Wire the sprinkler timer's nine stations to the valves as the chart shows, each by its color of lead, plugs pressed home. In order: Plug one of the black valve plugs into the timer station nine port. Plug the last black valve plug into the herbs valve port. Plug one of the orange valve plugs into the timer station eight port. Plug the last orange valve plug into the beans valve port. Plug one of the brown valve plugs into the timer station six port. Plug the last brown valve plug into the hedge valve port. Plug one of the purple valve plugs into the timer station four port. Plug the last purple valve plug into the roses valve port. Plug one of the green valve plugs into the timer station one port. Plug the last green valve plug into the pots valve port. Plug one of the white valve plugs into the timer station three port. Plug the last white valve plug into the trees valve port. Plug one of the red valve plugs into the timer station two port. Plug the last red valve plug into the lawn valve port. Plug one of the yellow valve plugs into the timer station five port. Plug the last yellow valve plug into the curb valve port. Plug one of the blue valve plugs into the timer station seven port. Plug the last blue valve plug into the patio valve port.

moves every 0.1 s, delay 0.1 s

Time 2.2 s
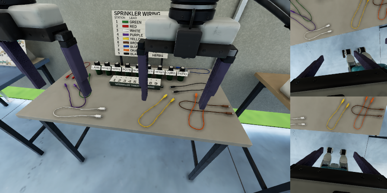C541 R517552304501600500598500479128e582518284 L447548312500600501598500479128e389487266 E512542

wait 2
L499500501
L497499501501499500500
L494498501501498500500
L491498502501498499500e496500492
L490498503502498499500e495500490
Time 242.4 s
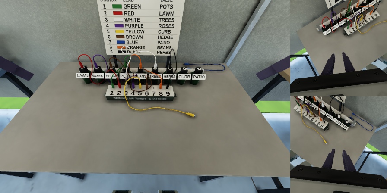C549 R592558322485594532590499543032e637526242 L409559323515594531590500456032e365529244 E500550

B500500574
R500500500500499500500 B500500572
B500500567
R500500500500500500500 B500500561
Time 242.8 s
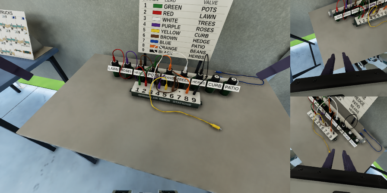C549 R592558322485594531590499544032e637526239 L409559322515594531590500456032e366529247 E500550

B500500552
B500500543
R501500499 L501500501 B500500532
B500500520
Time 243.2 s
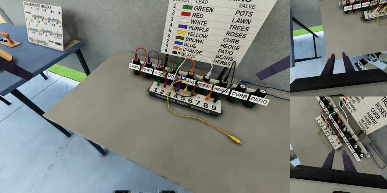C549 R592558322485594531590499544032e637526241 L409559322515594532590500456032e365529245 E500550

hold
R501500500 L501500501
hold
hold
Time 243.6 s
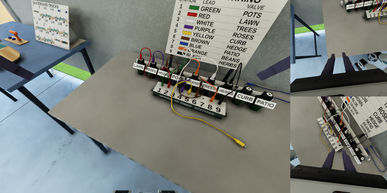C549 R592558322485594531590499544032e637526242 L409559323515594531590500456032e365529244 E500550

hold
E497500
E481500
E452500
E419500
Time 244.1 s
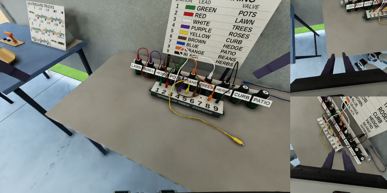C549 R588558326484594531588499548032e636526248 L405559319514594532592500460032e365529238 E498550

E393500
E383500
E391500
E416500
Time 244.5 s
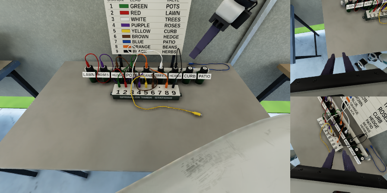C549 R539558354472594521559499581032e616526305 L377559269499594535600500504032e375529179 E472550

E450500
hold
hold
hold
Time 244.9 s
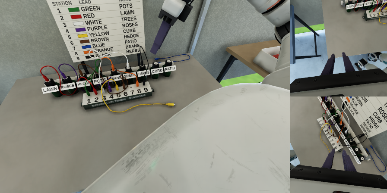C549 R510558360468594514539499592032e596526329 L372559240491594534596500527032e391529152 E459550

hold
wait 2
R502503497499499497500
R504508494498498493500
R506515490496496488500
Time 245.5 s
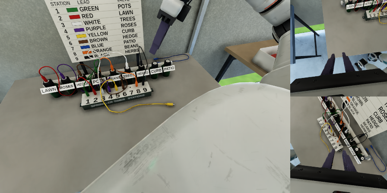C549 R510559359470594513538499593032e595526330 L372559239491594534596500527032e391529151 E459550

R509521485494495483500
R511527480492494478500
R512532477492493475500
R512534478493492473500
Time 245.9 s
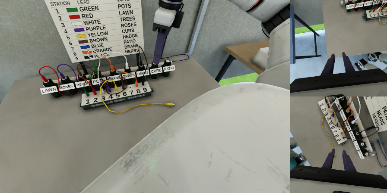C549 R513568353493600503531499595032e587523335 L372559239491594534596500527032e391529151 E459550

R512535481493492473500e462493515
R509537485494492473500e456489513
R506538489495492473500e446490512
R505539493496492474500e444499510
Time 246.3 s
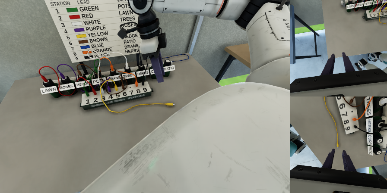C549 R518584344534594494518499598032e570520341 L372559239490594533596500527032e391529151 E459550

R506539496497493477500e447510507
R507538497498495482500
R508536497499496488500
R508532497500497494500
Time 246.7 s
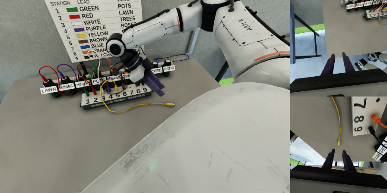C549 R521599342563577495509500600032e547523345 L372559239490594533596500527032e391529151 E459550

R507526498500499498500
R505518500
R503510500
R502504500
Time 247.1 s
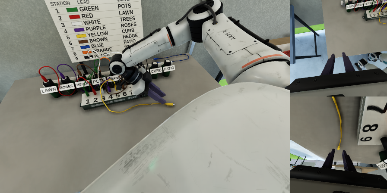C549 R524612341571571496506500600032e543530345 L372559239491594534596500527032e391529151 E459550

hold
R500500500
hold
R501501500500500500496
R505506500
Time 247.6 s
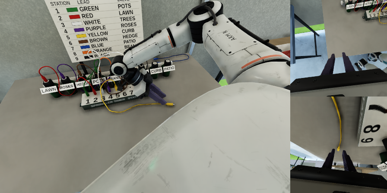C549 R525613341570571496506500600032e544531345 L372559239491594534596500527032e391529151 E459550

R510511500500500500494
R514514499500500500504
R515515499
R512512499
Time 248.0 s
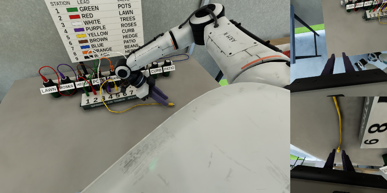C549 R529618341570571496506500600026e546533345 L372559239491594534596500527032e391529151 E459550

R508508499e503500500
R504504500
hold
R501502500
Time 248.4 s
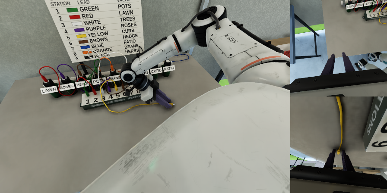C549 R532621341570571496506500600026e548533346 L372559239491594534596500527032e391529151 E459550

R501502500500500500474
hold
hold
hold
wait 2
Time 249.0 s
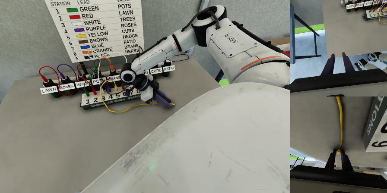C549 R532621341570571496506500600012e548533346 L372559239491594534596500527032e391529151 E459550

hold
hold
R501498500
R501491501500500501500
R500479504501502506500
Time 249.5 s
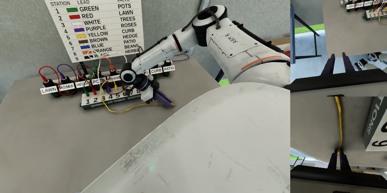C549 R532621341570571496505500600012e548533346 L372559239491594534596500527032e391529151 E459550

R498468507501504512500
R497460510502506519500
R497454512503508524500
R497452511504509526500
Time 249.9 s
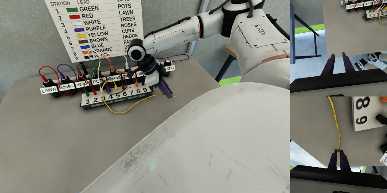C549 R531605344551586494512499599012e564526344 L372559239491594534596500527032e391529151 E459550

R497452511505509527500
R497453512506509528500
R498455516507509528500
R498464526508509527500
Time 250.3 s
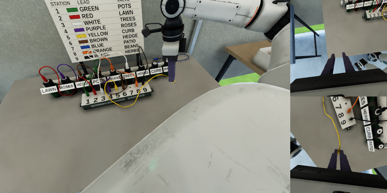C549 R530587349515599497525499597012e592526332 L372559239491594534596500527032e391529151 E459550

R496473536509509527500
R494481546510509527500
R492487551511509527500
R492491553513509526500e515521480
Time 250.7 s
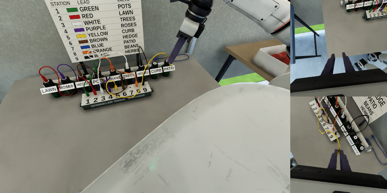C549 R528573367469594513540500592012e606535321 L372559239491594534596500527032e391529151 E459550

R492495551514509525500
R491505544512508522500
R492519535510506516500
R491531523506504510500
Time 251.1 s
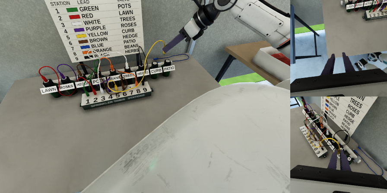C549 R524573387443575534551500586012e612543313 L372559239491594534596500527032e391529151 E459550

R490537514503502505500
R488533509
R487526508
R486516508
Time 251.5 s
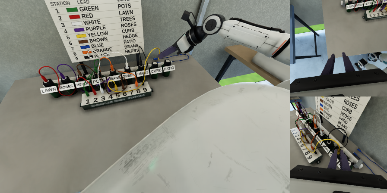C549 R520587394439569539553500585012e613543312 L372559239491594534596500527032e391529151 E459550

R486507507
R490502505
R494501503
hold
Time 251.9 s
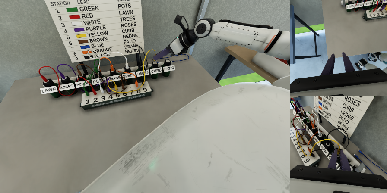C549 R515590397439569539553499585012e609539317 L372559239491594534596500527032e391529151 E459550

R499500500
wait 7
R501500500
hold
hold
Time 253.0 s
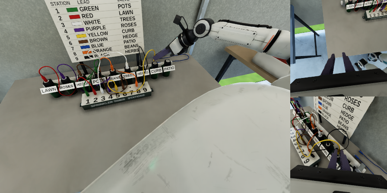C549 R515590397439569539553499585012e609539318 L372559239491594534596500527032e391529151 E459550

hold
R502502499
R504505498
R503507498
R502508499
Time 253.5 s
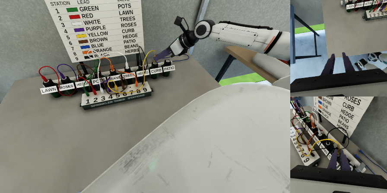C549 R516591396439569539553499585012e609539317 L372559239491594534596500527032e391529151 E459550

R500509500
R500511500
R500512500
R501513499
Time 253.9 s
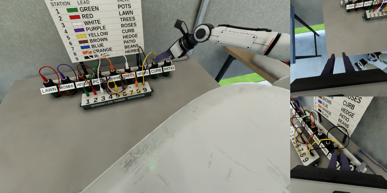C549 R516593396438568539553499585012e609539317 L372559240491594534596500527032e391529151 E459550

R501513499
R501509499
R501506499
R501503499
